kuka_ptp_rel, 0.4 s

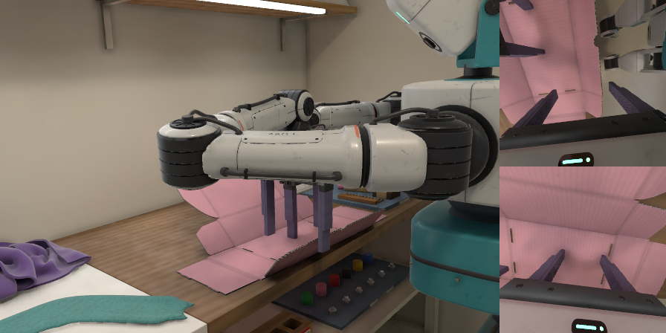R joints 89 19 -88 94 90 -91 77, 446 -41 15, 0 0 -100, -5 -100 0, 89. L joints 91 37 -82 121 95 -98 -8, 355 119 60, 1 0 -100, -100 5 -1, 128. Torso joints 306. Base. Camera -168 806 380, 67 -72 -20, -74 -67 -4

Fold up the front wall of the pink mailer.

R: PTP_REL {A1 -0.02, A2 -0.03, A3 -0.01, A4 -0.09, A5 0.01, A6 0.01, A7 -0.07}
R: GRIP(89.2)
L: PTP_REL {A1 0.59, A2 -0.17, A3 0.65, A4 -1.45, A5 0.82, A6 -0.52, A7 -1.13}
L: GRIP(64.4)
